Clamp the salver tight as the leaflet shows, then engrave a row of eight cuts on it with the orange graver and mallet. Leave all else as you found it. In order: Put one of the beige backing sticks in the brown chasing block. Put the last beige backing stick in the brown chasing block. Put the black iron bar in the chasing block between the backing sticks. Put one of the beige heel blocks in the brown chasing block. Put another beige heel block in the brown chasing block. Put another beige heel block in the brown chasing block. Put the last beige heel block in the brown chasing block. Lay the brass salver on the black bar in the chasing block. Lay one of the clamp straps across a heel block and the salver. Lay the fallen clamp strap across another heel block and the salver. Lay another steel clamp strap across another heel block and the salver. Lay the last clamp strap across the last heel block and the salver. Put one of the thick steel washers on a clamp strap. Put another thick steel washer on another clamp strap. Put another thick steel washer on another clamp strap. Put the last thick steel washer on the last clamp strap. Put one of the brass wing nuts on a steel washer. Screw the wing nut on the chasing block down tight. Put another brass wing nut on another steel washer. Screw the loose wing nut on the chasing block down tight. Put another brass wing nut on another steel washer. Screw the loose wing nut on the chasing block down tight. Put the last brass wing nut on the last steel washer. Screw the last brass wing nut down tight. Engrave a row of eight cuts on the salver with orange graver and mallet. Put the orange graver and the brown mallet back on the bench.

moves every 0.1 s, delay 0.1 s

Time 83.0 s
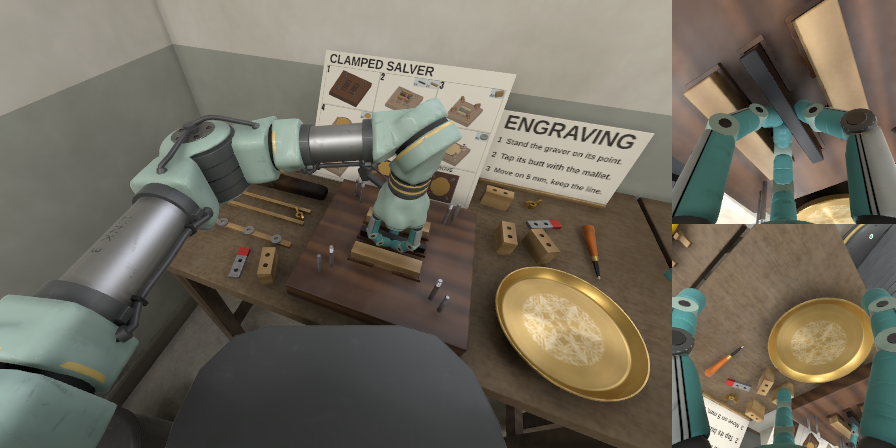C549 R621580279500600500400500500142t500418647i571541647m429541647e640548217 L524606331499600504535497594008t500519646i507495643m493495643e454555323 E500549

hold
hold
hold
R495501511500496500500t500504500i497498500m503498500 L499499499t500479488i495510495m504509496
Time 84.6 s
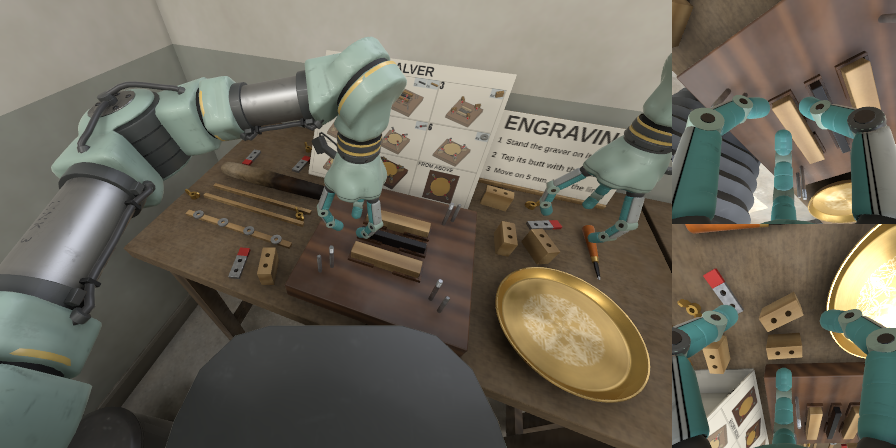C549 R603592339500600499425499433075t500448647i537521647m463521647e630551277 L497591329499600501535500594032t500525646i521488646m480488646e429545323 E500549

R479512571501474500500t500510500i495497500m505497500 L421487494
R480511567501476500500t500512500i496498500m504498500 L421487493
R482511560502479499500t500505500 L421487493500500499500e428496470
R486514544502485499500t500507499i489494497m511494497 L422487493e430496465
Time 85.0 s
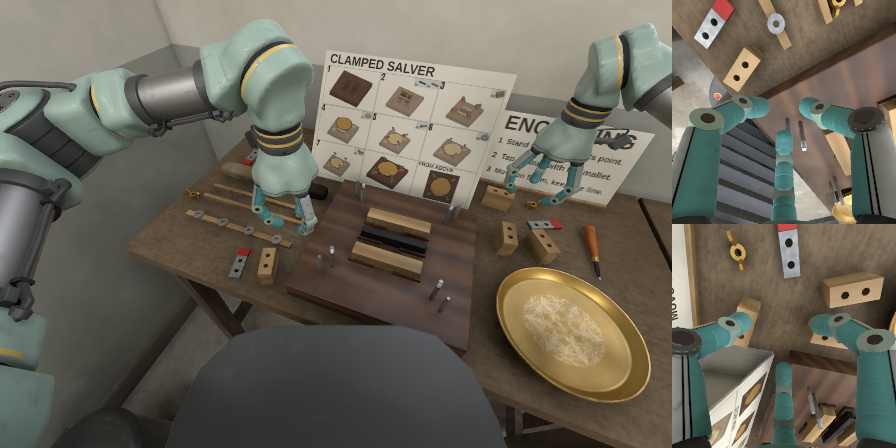C549 R597596361500600499447499415057t500461647i531518647m469518647e617550295 L472587328499600500535500594033t500525646i521488646m479488647e404543315 E500549

R491516527502490499500t500504500i499500500m501500500 L424487493e434496461
R496513512t500507499i494496498m506496498 L436489494
R499507504501498500500t500502500i505502501m496502501 L450491495
L470495497
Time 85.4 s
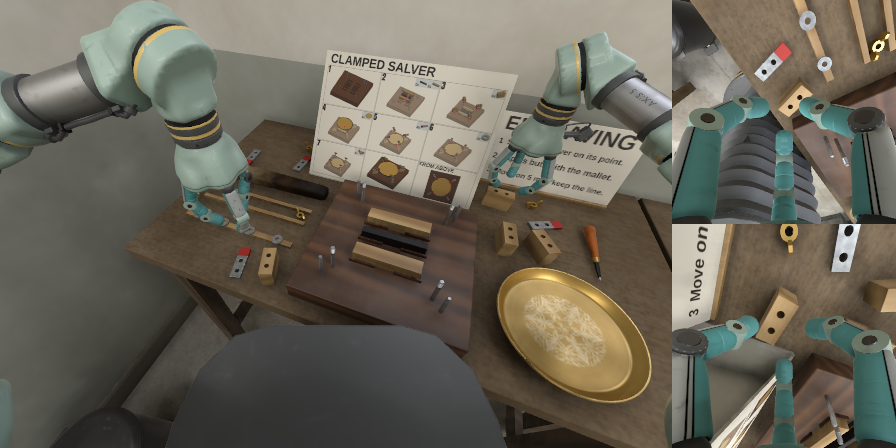C549 R595601369500600500455500411046t500466646i526515646m474515646e612552301 L450583326500600501535499594033t500525646i521488646m479488647e385541303 E500549

hold
L495498499
hold
Ri500501500m499501500
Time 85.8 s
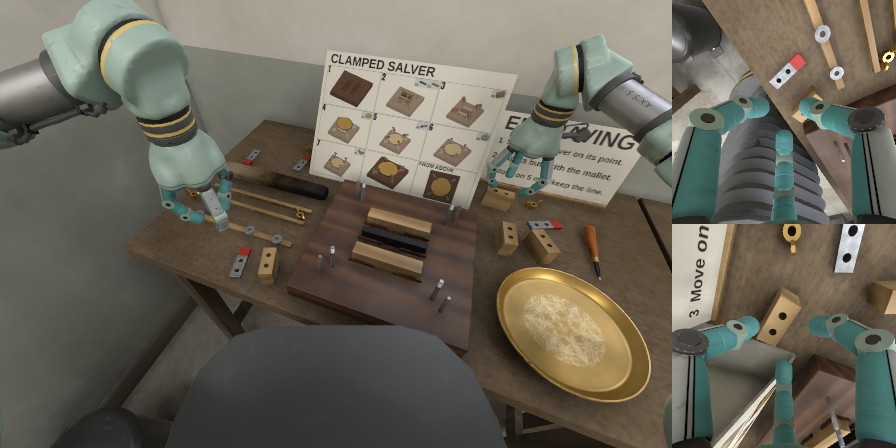C549 R595601369500600500455500411052t500466646i530517646m471517646e612552301 L446583326500600500535500594033t500525646i521488646m479488647e382540300 E500549

hold
R500503498
R501511498
R501519498
R501524498
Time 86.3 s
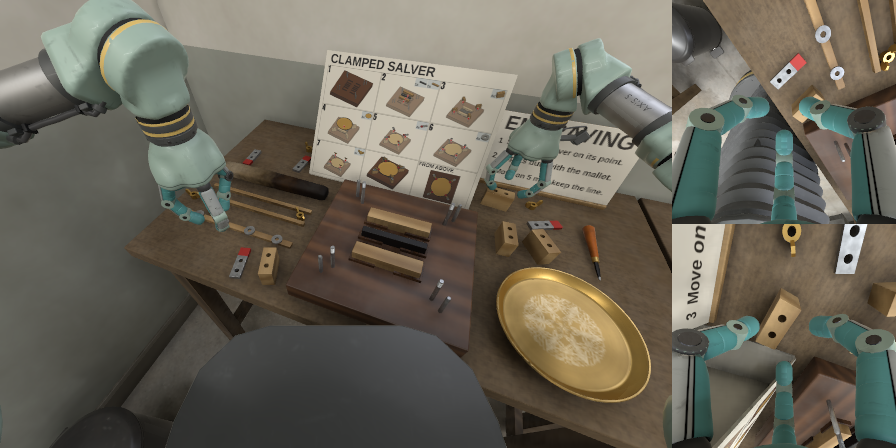C549 R595604369500600500455500411053t500466646i530517646m470517647e612554301 L446583326500600500535500594033t500525646i521488646m479488647e382540300 E500549

R501523498
R500519498
R500513498
hold
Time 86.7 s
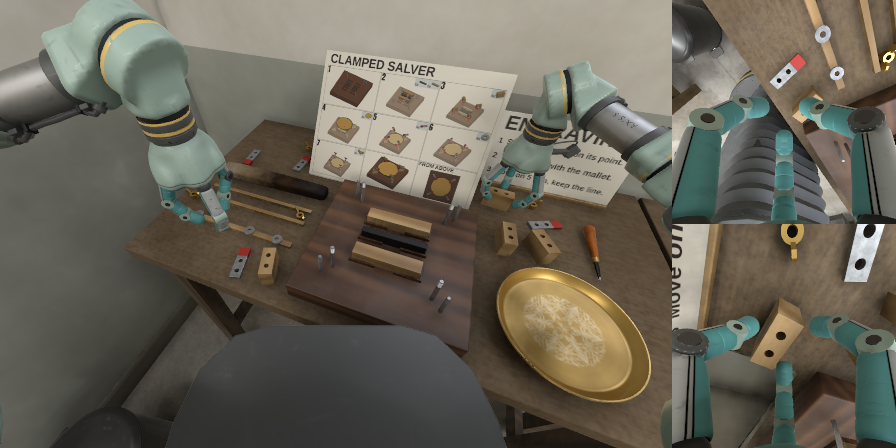C549 R595612369500600500455500411053t500466646i530517646m470517647e612558300 L446583326500600500535500594033t500525646i521488646m479488647e382540300 E500549

R499502499
hold
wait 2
Rt500503500i497498500m503498500
Rt500511500i490494500m510494500
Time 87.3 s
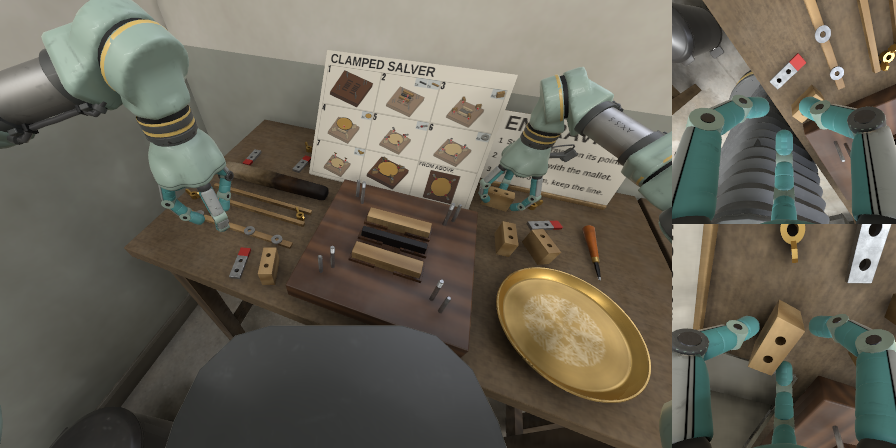C549 R595612369500600500455500411052t500466646i529517646m470517647e612559300 L446583326500600500535500594033t500525646i521488646m479488647e382540300 E500549

R500499499t500511500i490494500m510494500
Rt500511500i490494500m510494500
Rt500504499i495497498m505497498
Rt500512494i486490492m514490492
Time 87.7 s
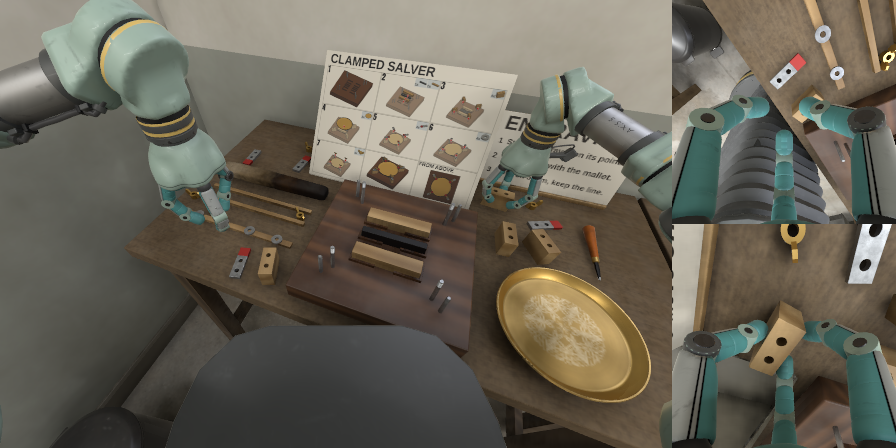C549 R596612369500600500455500411033t500475647i520513647m480513647e612559300 L446583326500600500535500594033t500525646i521488646m479488647e383540300 E500549

Rt500521488i477484484m523484484
Rt500522488i477485484m523485484 L500499499
Rt500524489i481485487m519485487
Ri488486491m512486491
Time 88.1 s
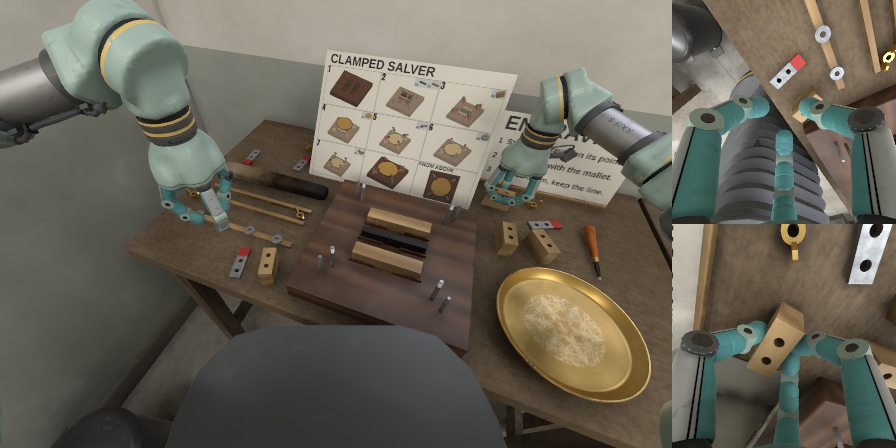C549 R596613369500600500455500411017t500475646i506511640m494511640e612559300 L446583326500600500535500594033t500525646i521488646m479488647e382540300 E500549

R499496498t500524489
R499490498
R499480499
R500468499
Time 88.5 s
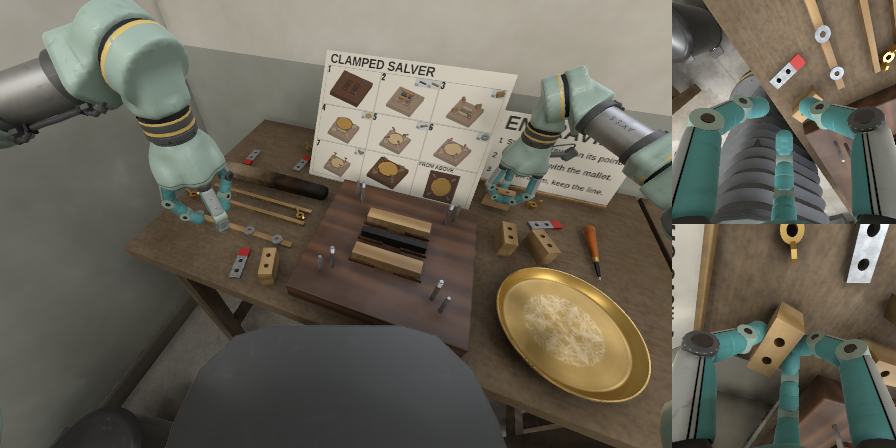C549 R595610369500600500455500411017t500475646i506511641m494511641e612557300 L446583326500600500535500594033t500525646i521488646m479488647e382540300 E500549

R500459499
R500458499
R499463499
R499476498
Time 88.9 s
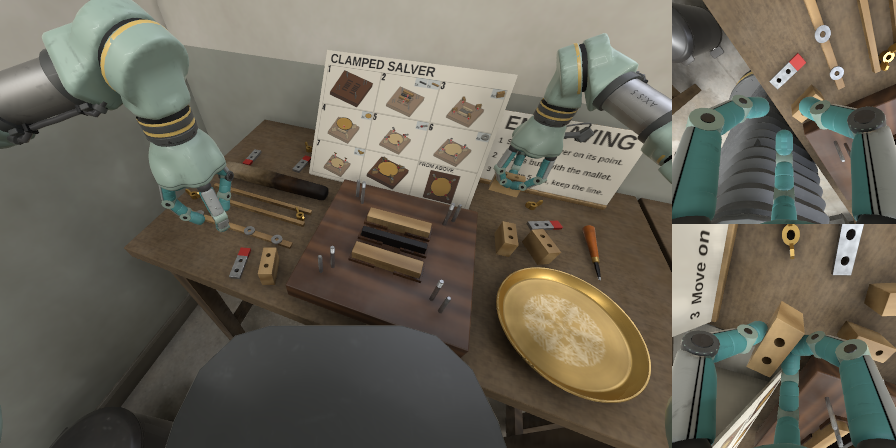C549 R596598369500600500455500411017t500475646i506511641m494511641e612550300 L446583326500600500535500594033t500525646i521488646m479488647e383540300 E500549

hold
hold
R500497499
hold
hold
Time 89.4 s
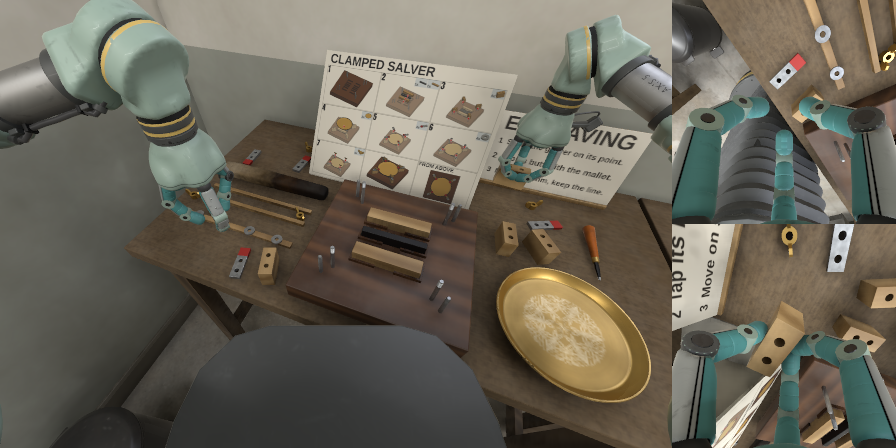C549 R596595369500600500455500411017t500475646i506511641m494511641e612548301 L446583326500600500535500594033t500525646i521488646m479488647e382540300 E500549

R494487498500502500500
R488473498500505500500i489485490m512485490
R480454497501508500500
R473441496501510500500
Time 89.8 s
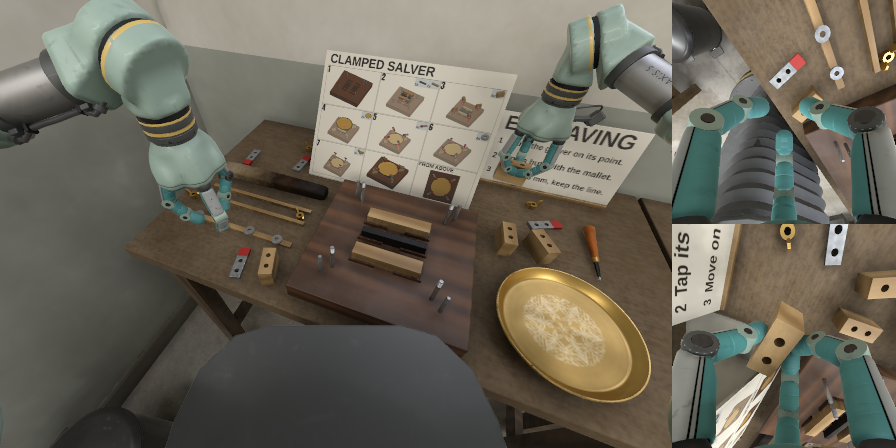C549 R593588368500600500451500413017t500475646i506511641m494511641e610544301 L446583326500600500535500594033t500525646i521488646m479488647e382540300 E500549

R463436495501512499500
R453440494501513499500e475461511
R441456493501514499500e473467512
R431472493501514499500
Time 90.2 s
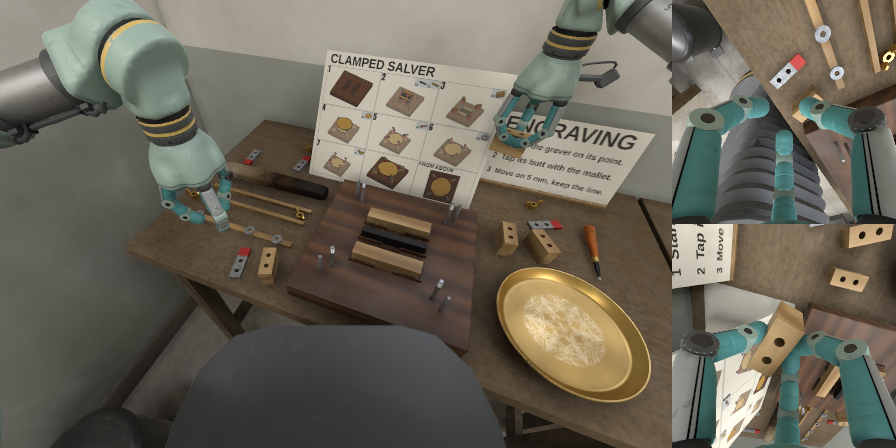C549 R579569367501600502439502421017t500475646i506511641m494511641e604531304 L446583326500600500535500594033t500525646i521488646m479488647e383540300 E500549

R425486492501513499500
R422494492501513500500
R422498491501513500500e460498522
R421498491501513500500
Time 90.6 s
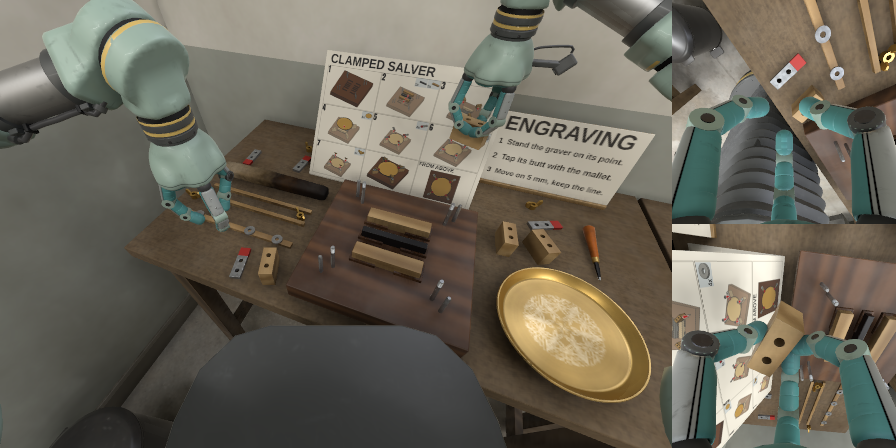C549 R554566365502600503427504431017t500475646i506511641m494511641e594529310 L446583326500600500535500594033t500525646i521488646m479488647e383540300 E500549

R421498491501513499500
R421499491501512499500i488484489m511484489
R423506491501513499500
R426515492501513500500e446508517
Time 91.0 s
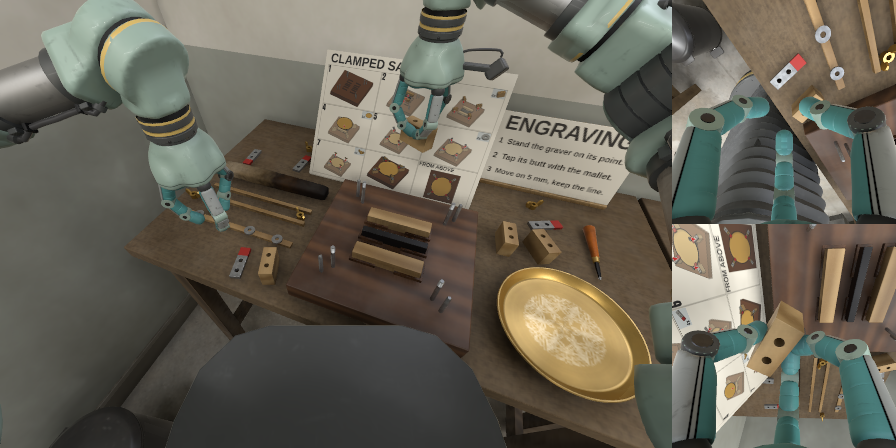C549 R528566362504600503418506443017t500475646i506511641m494511641e577528317 L446583326500600500535500594033t500525646i521488646m479488647e383540300 E500549

R434530492501513500500
R444542494501512500500
R459544495501510500500
R473537496501507500500
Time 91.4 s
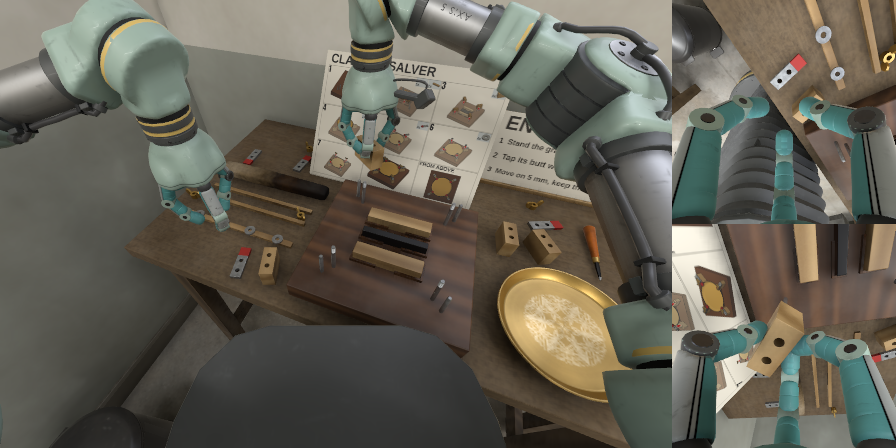C549 R508578361506600503411507455017t500475646i506511641m494511641e563535322 L446583326500600500535500594033t500525646i521488646m479488647e383540300 E500549

R487522497
R495510497
hold
hold
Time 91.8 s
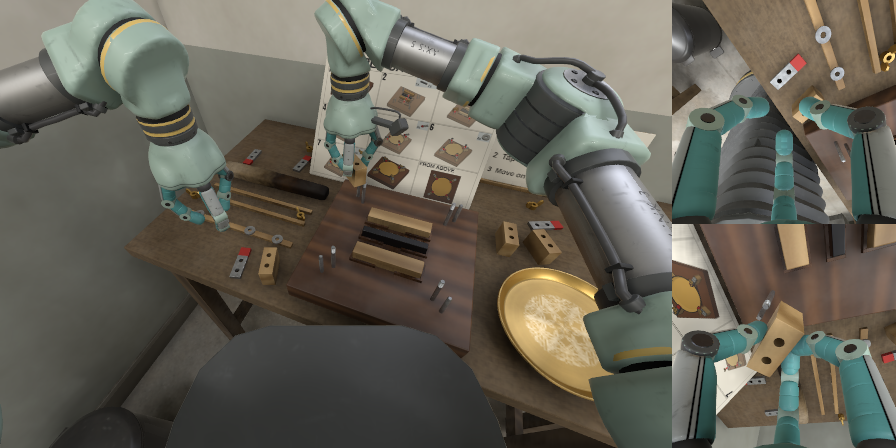C549 R504584360506600504410507458017t500475646i506511641m494511641e560540323 L446583326500600500535500594033t500525646i521488646m479488647e383540300 E500549

R501499499
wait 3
R503499499
hold
hold
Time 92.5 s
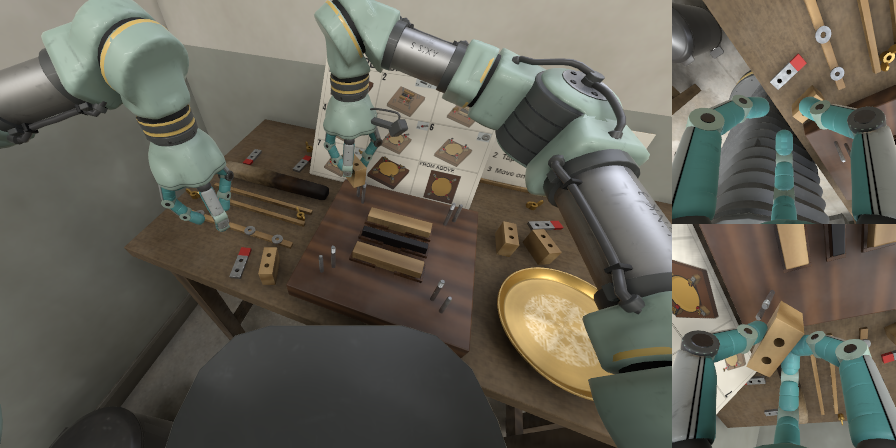C549 R504585360506600504410507458017t500475646i506511641m494511641e561540323 L446583326500600500535500594033t500525646i521488646m479488647e383540300 E500549

hold
hold
R507500502501501500500
R512502504
R516504506t500524489i489483489
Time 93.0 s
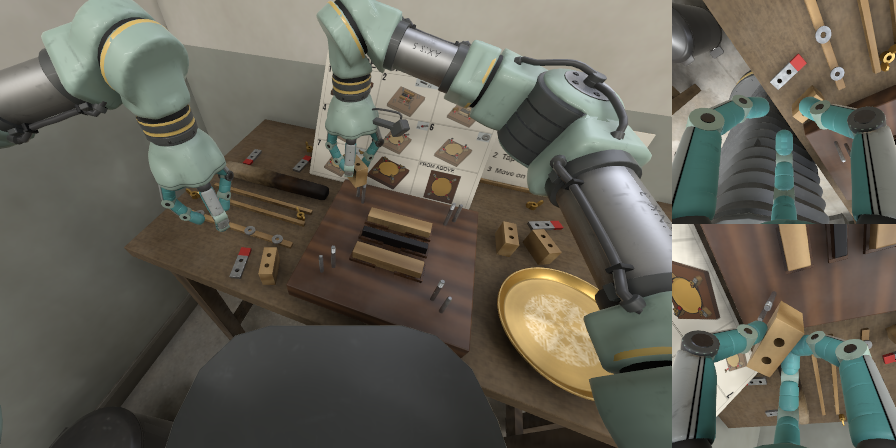C549 R506585361506600504409507458017t500475646i506511641m494511641e562540323 L446583326500600500535500594033t500525646i521488646m479488647e383540300 E500549

R515504506500501501500
R511504504
R505505501i488486490m512486490
R502506499
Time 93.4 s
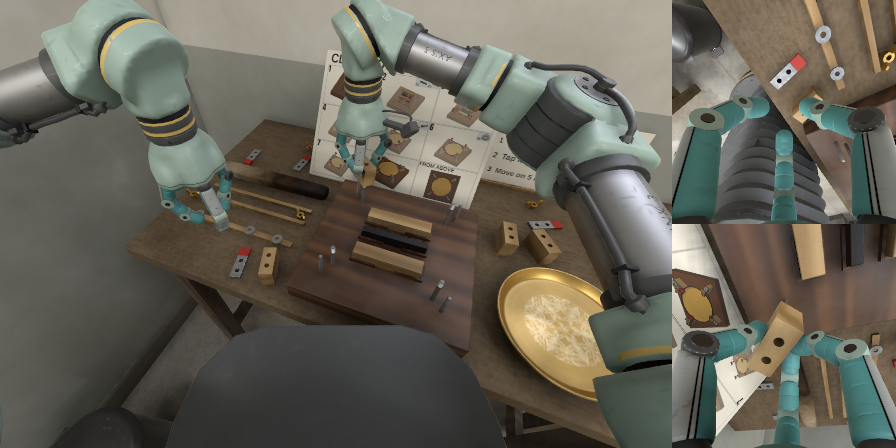C549 R510587363505600504409506459017t500475646i506511641m494511641e564542322 L446583326500600500535500594033t500525646i521488646m479488647e383540300 E500549

R501507499
hold
hold
hold
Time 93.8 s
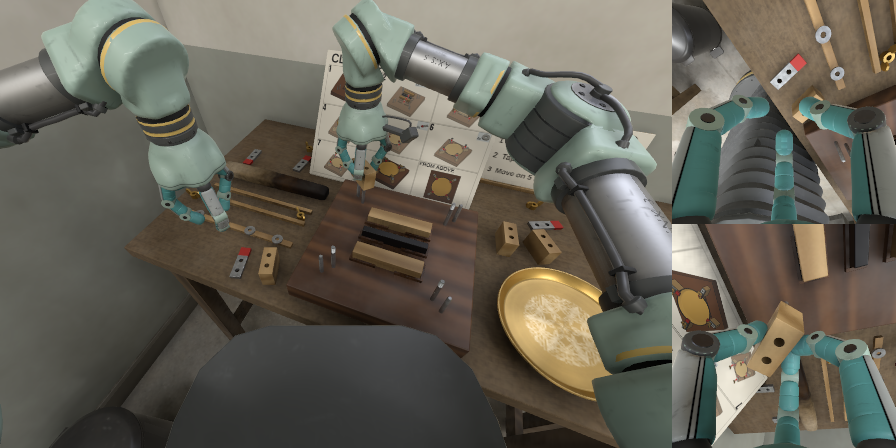C549 R510589363505600504409506459017t500475646i506511641m494511641e565543322 L446583326500600500535500594033t500525646i521488646m479488647e383540300 E500549

hold
R501504498
R501509499
R501517499
R500523499500500499500
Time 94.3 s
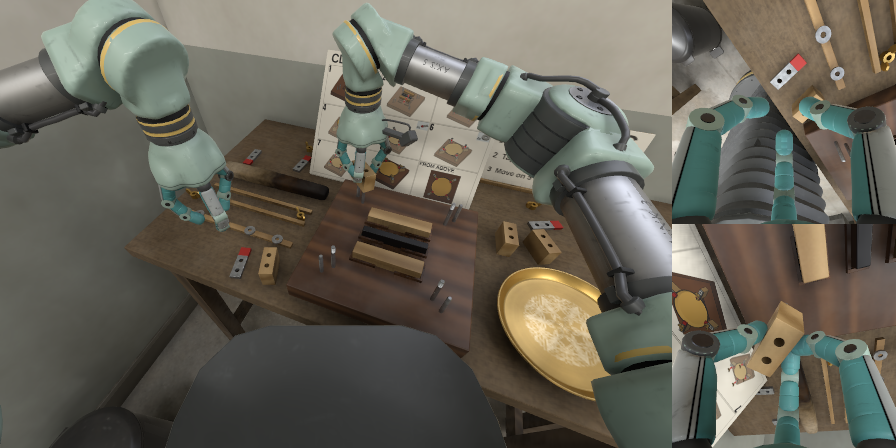C549 R510592363505600504409506459017t500475646i506511641m494511641e565545323 L446583326500600500535500594033t500525646i521488646m479488647e383540300 E500549

R500527499
R500528498
R501523499
R501517498
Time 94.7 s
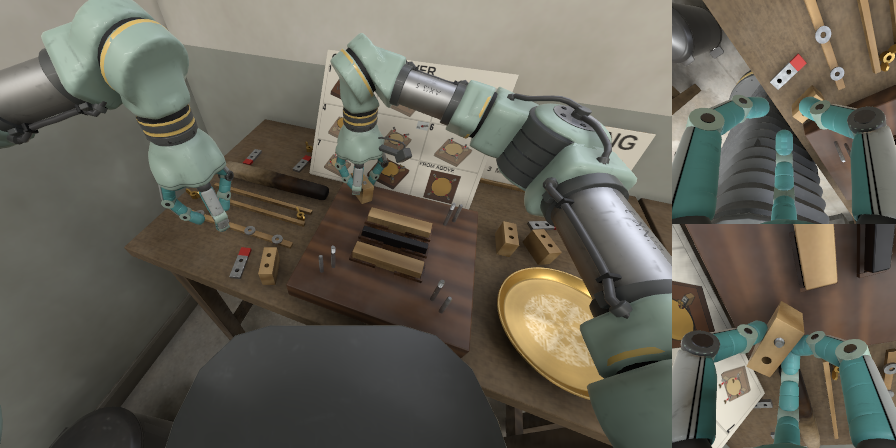C549 R510601363506600504409507459017t500475646i506511641m494511641e565551323 L446583326500600500535500594033t500525646i521488646m479488647e383540300 E500549

hold
hold
R501501499
hold
hold
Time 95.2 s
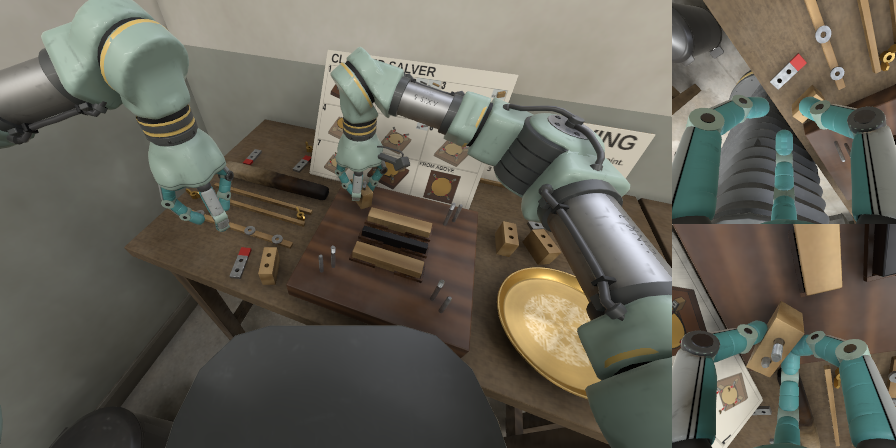C549 R510603363506600504409507459018t500475646i506511641m494511641e565553323 L446583326500600500535500594033t500525646i521488646m479488647e383540301 E500549

Rt500513495i494493495m506493495
Rt500499500i499500500m501500500
Rt500498500i501501500m499501500
R501501499t500497500i502501500m498501500
Rt500497500i503501500m497501500
Rt500493500i511504502m488504502
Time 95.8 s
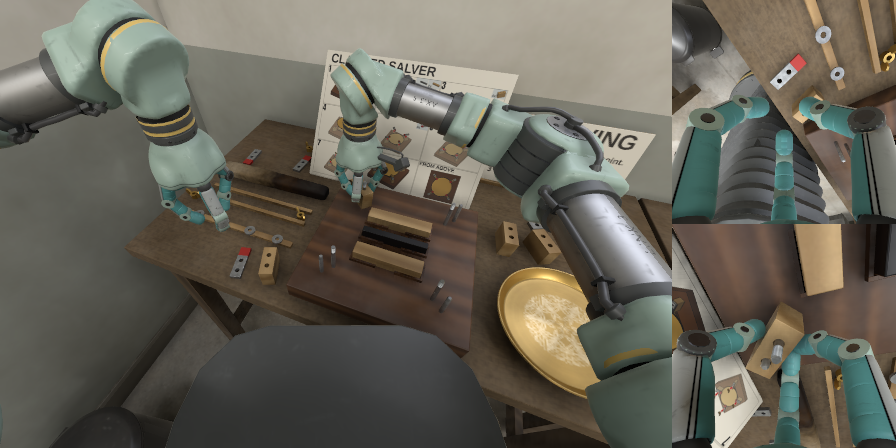C549 R510604363506600504409507459023t500471646i508513641m492513641e565553323 L446583326500600500535500594033t500525646i521488646m479488647e383540300 E500549

Ri515504504m485504504
Rt500498500i515503504m485503504
Ri511501503m489501503
Ri507501502
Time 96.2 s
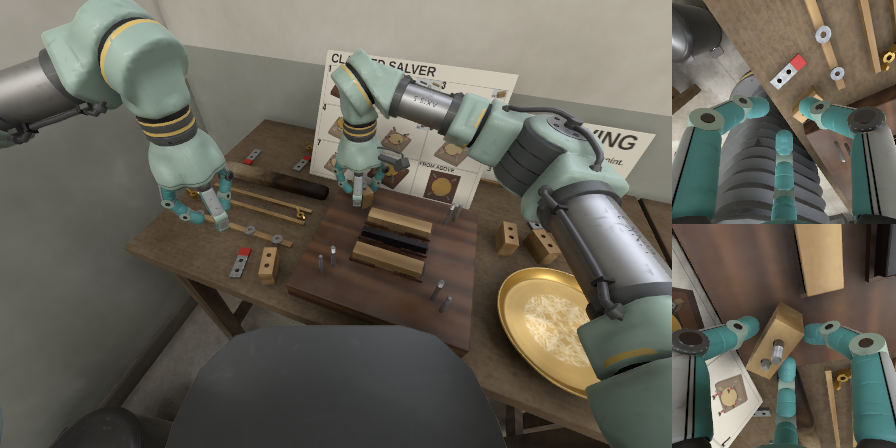C549 R510604363506600504409507459045t500467646i524516645m476516645e565553323 L446583326500600500535500594033t500525646i521488646m479488647e383540300 E500549

Rm496500501
hold
R501492499
R501480498i501500500
R501468496500501501500
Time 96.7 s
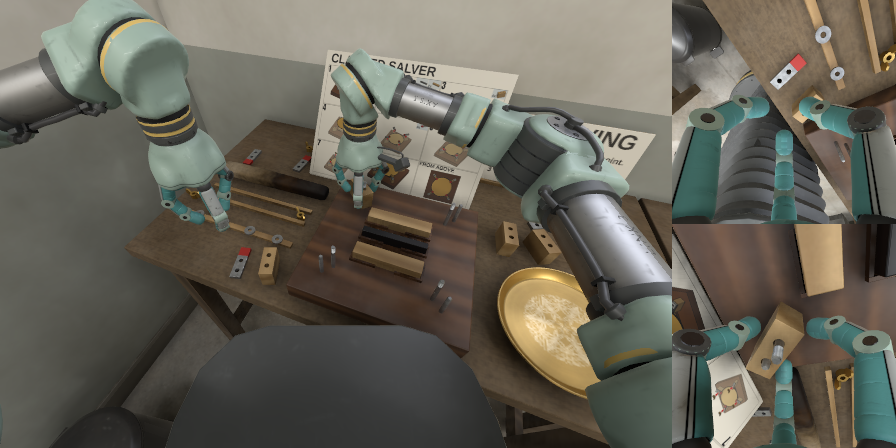C549 R510603363506600504409507459048t500467647i527517646m472516646e565551323 L446583326500600500535500594033t500525646i521488646m479488647e383540300 E500549

R501458492500502501500e499477500
R501450481500505501500
R501443468500509501500e507464496
R505448453500513501500e517466493
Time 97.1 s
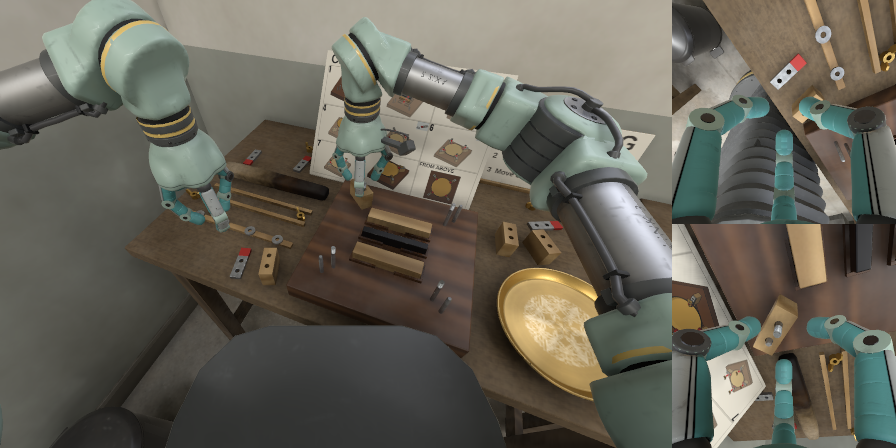C549 R510590360505600504408506462049t500467647i528517646m472516646e567543322 L446583326500600500535500594033t500525646i521488646m479488647e383541300 E500549

R512461441499515501500
R529476446499516501500e539487488
R551489463499516501500e553495483
R570495482498516502500
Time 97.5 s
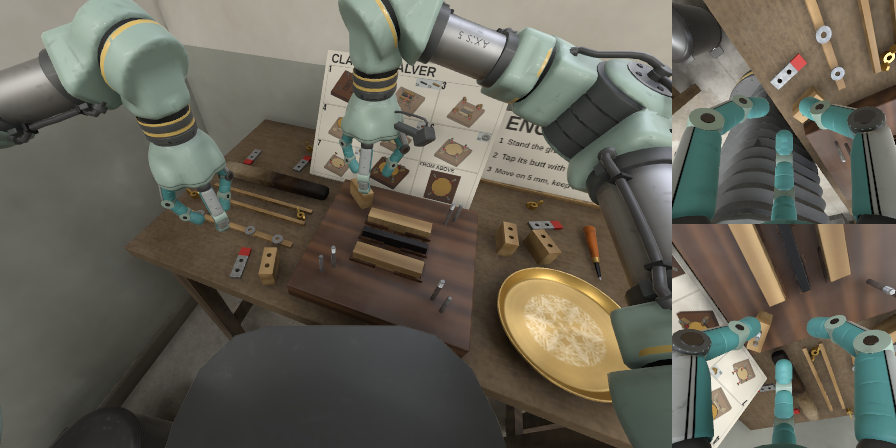C549 R515577343505600503403506478049t500467647i528517646m472516646e579536319 L446583326500600500535500594033t500525646i521488646m479488647e383540301 E500549

R580499493498516502500
R583499497499515502500
R583499497499515501500
R583500497499515501500
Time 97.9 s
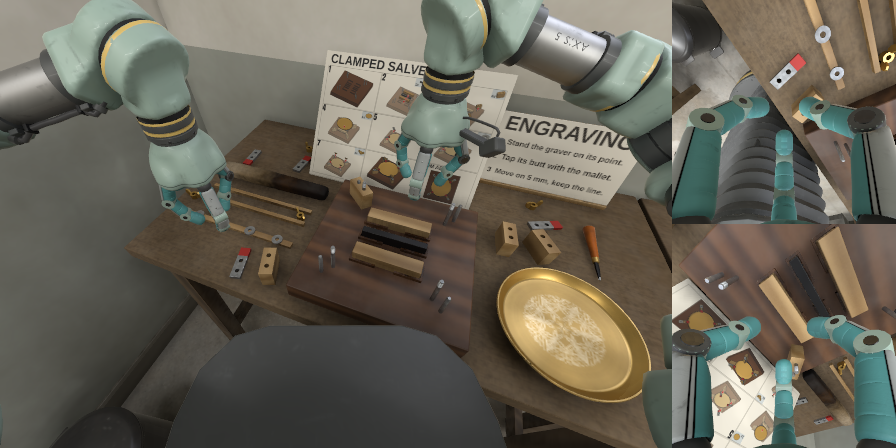C549 R540577340503600501400503496049t500467647i528517646m472516646e601537308 L446583326500600500535500594033t500525646i521488646m479488647e383540300 E500549

R583502497499515501500
R580511498500515501500
R574524499500516501500
R565539499500515501500
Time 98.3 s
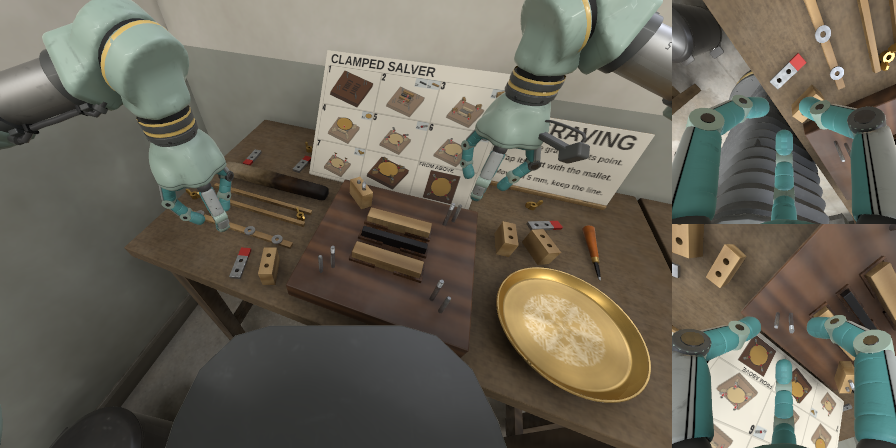C549 R567579340501600500401501513049t500467647i528517646m472516646e618540293 L446583326500600500535500594033t500525646i521488646m479488647e383540301 E500549

R554551498500515501500
R539553498500512500500
R524546498500508500500
R512533499
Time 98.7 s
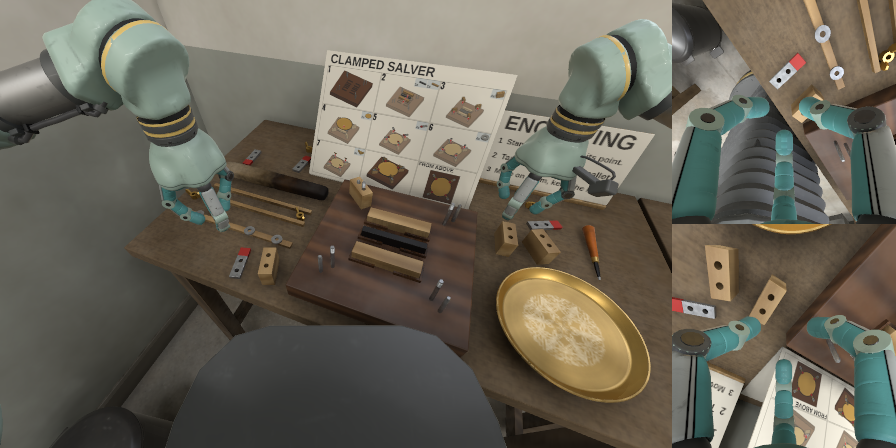C549 R584595340500600500404500529049t500467647i528517646m472516646e626551285 L446583326500600500535500594033t500525646i521488646m479488647e382541301 E500549

R505517499500502500500
R501506499
hold
hold
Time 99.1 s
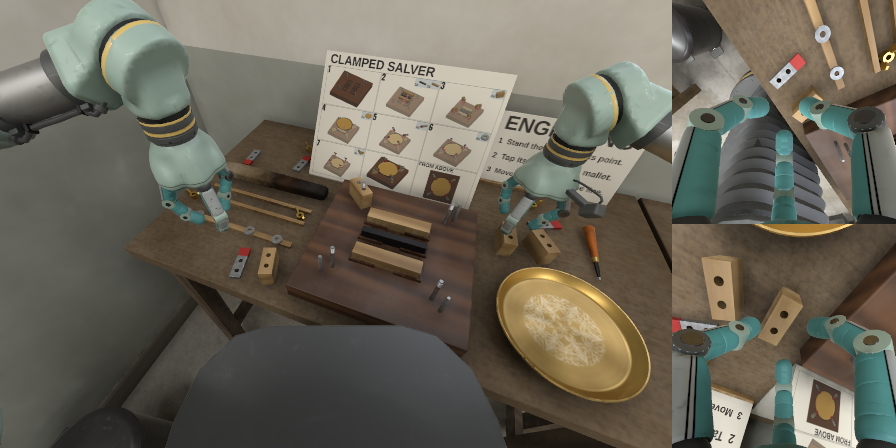C549 R586601340500600500405500531049t500467647i528517646m472516646e627553283 L446583326500600500535500594033t500525646i521488646m479488647e383540301 E500549

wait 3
R498498499
R497498500
hold
hold
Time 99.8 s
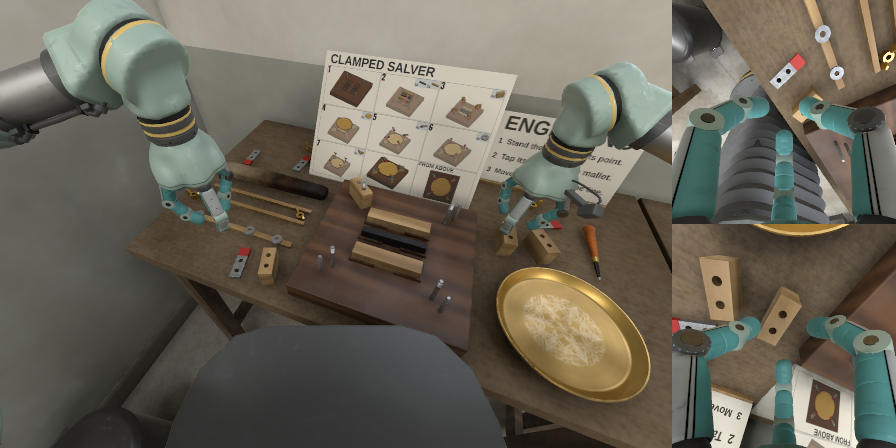C549 R586601340500600500405500531049t500467647i528517646m472516646e626553284 L446583326500600500535500594033t500525646i521488646m479488647e383540301 E500549

hold
hold
R501507498501501500500t500498500i502501500m498502500 L505504498500512500500t500508500i507496500m493496500
R502516498 L510509496500524499500t500510500i509495500m491495500
R502523498m498501500 L517516495500539499500
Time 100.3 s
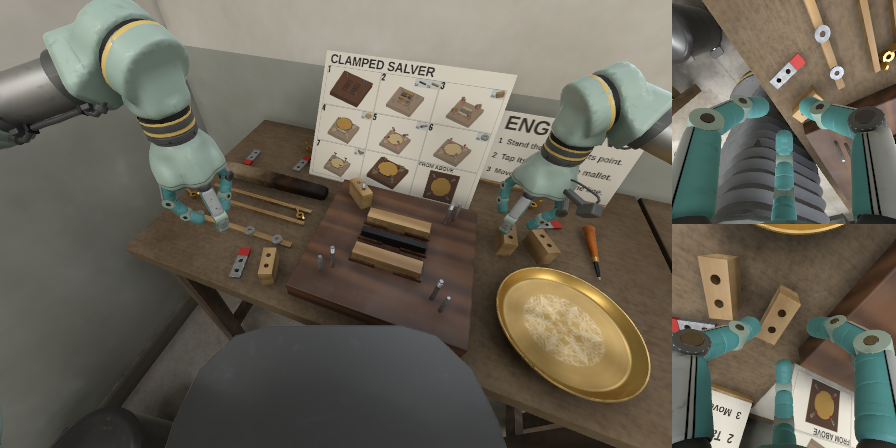C549 R586602340500600500405500532051t500466647i529517647m472517646e627554283 L447584326500600500541500591040t500529646i524486646m476486647e383541301 E500549

R502525498 L521519494500547500500
R501522499 L523521493500552500500
R500517499 L523521493500554500500
R499510499 L523521493500555499500
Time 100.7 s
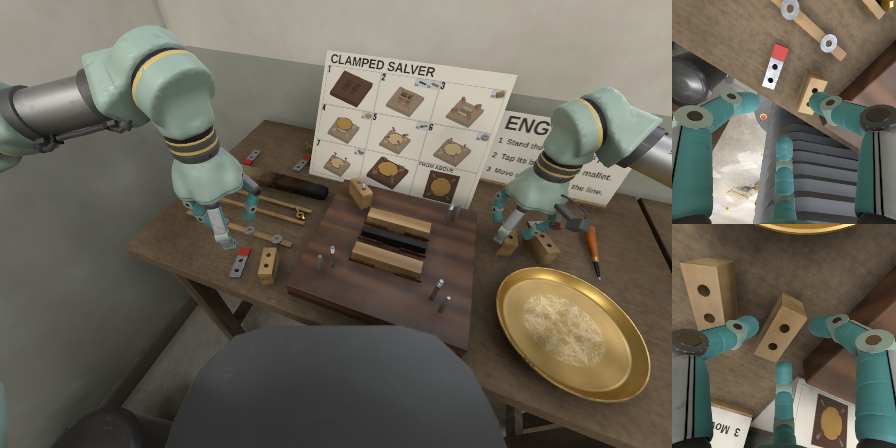C549 R586611340500600500405500532053t500465647i530518647m470517646e627558282 L453590324500600500581500558053t500535646i530483646m470483647e388542305 E500549

L522522493500553499500
L517523494500541499500
L511523496500526499500
L505516497500513500500
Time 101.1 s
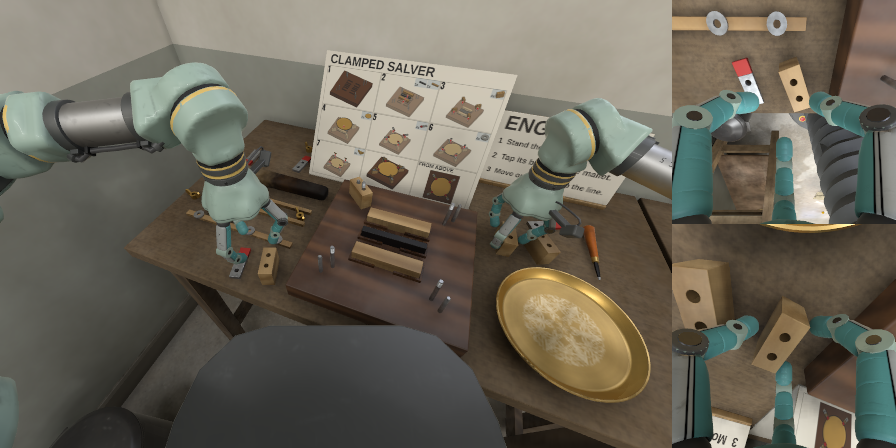C549 R586613340500600500405500532053t500465647i530518647m470517646e627559282 L460598323500600500600500507053t500535646i530483646m470483647e392544308 E500549

hold
L500502499
hold
hold
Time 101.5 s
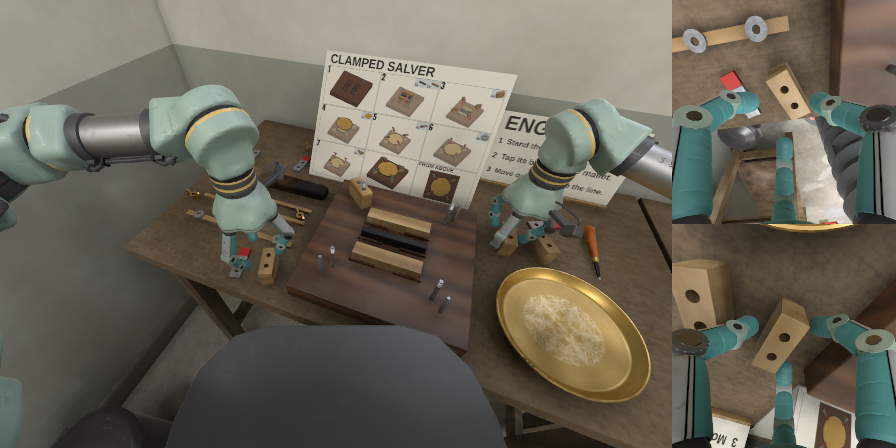C549 R586613340500600500405500532053t500465647i530518647m470517646e627559282 L461601322500600500600500499053t500535646i530483646m470483647e392545309 E500549

hold
Rt500508500i493496500m507496500 L499507499501499499500
R500499499t500512500i490494500m510494500 L499516500
Rt500512500i490494500m510494500 L499523499
R499497499t500503500i498499500m502499500 L499525499500499500500
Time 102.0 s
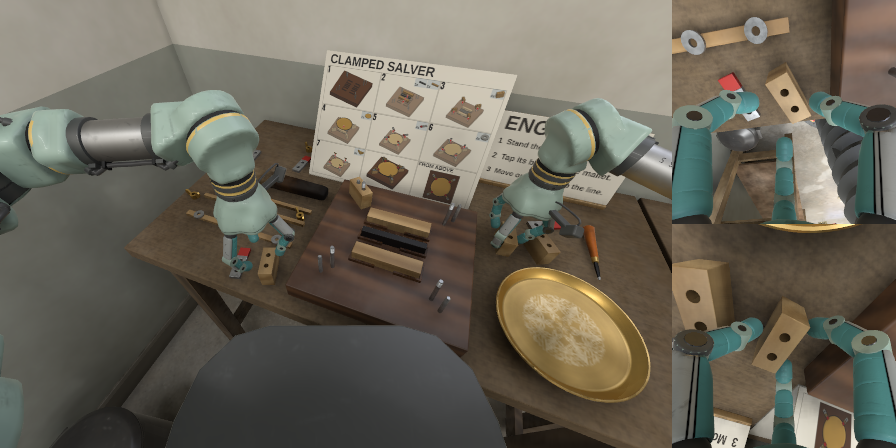C549 R586613340500600500405500532038t500474647i523514647m477513647e627559282 L461604323501600500600499500053t500535646i530483646m470483647e392548309 E500549

R499490499t500508496i490493495m510494495 L499522499
R499481499t500517491i480487488m520487488 L499517499
R499468499t500523488i474483483m526483483 L499510499
R499459499i480485486m520485486
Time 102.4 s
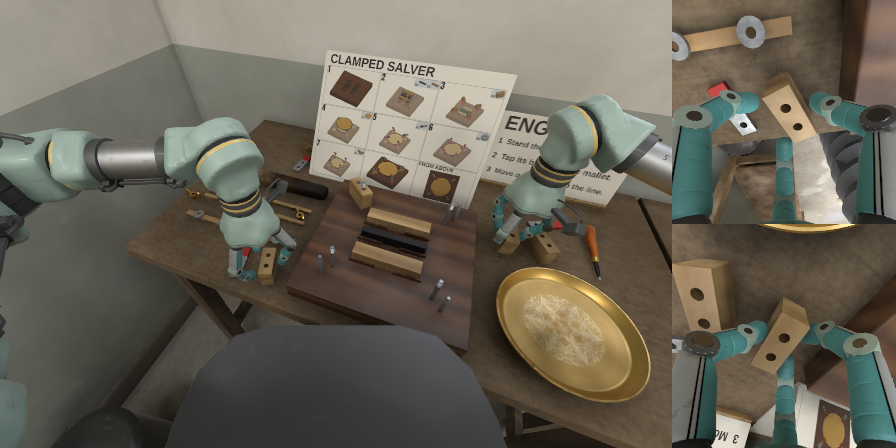C549 R586610340500600500405500532023t500475646i512512643m488512643e627557283 L461612322500600500600500501053t500535646i530483646m470483647e392552309 E500549

R499457499t500524488i485485489m514485489 L499501499
R499463499t500525488i490486492m510486492
R499475499i490485492m510485492
hold
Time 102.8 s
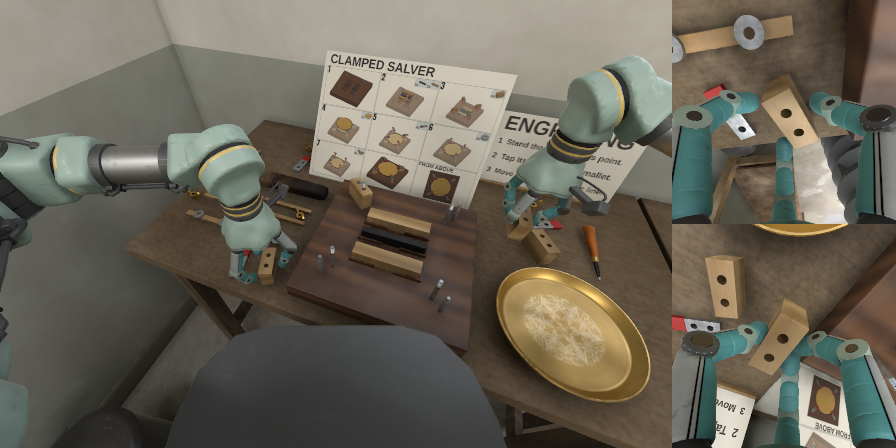C549 R586597340500600501405499532018t500475646i506511641m494511641e627551284 L461613323501600500600499501053t500535646i530483646m470483647e392552309 E500549

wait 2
Ri491484491m510484491
hold
R497496499500493499500 Lt500492500i493504500m508504500
R494491499500482499500 Lt500489500i490506500m511506500
